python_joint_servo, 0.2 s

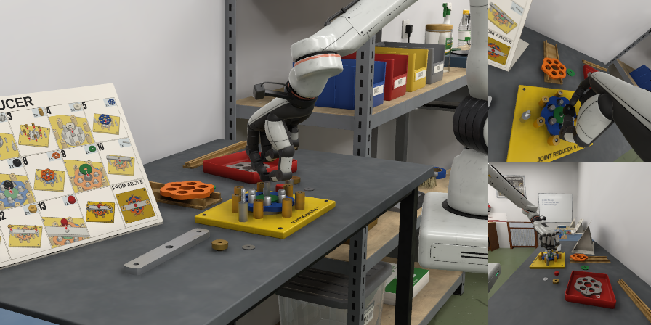R joints -34 -1 126 -63 68 89, 488 134 75, 0 0 -100, 67 -75 0, 15, tips 24 41 154, 25 91 156, 9 63 89, -14 61 79, -31 59 72. Torso joints 450. Base. Camera 159 1693 501, 23 -94 -24, -97 -24 0
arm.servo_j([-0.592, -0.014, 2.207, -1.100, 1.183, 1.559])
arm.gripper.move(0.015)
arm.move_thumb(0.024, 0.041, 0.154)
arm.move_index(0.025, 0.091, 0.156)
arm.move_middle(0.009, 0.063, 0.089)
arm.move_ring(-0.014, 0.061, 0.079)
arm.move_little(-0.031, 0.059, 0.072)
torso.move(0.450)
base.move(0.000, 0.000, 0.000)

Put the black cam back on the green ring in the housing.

arm.servo_j([-0.592, -0.015, 2.213, -1.101, 1.178, 1.566])
arm.gripper.move(0.000)
arm.move_thumb(0.025, 0.047, 0.152)
arm.move_index(0.026, 0.085, 0.154)
arm.move_middle(0.009, 0.063, 0.090)
arm.move_ring(-0.015, 0.061, 0.079)
arm.move_little(-0.030, 0.059, 0.072)
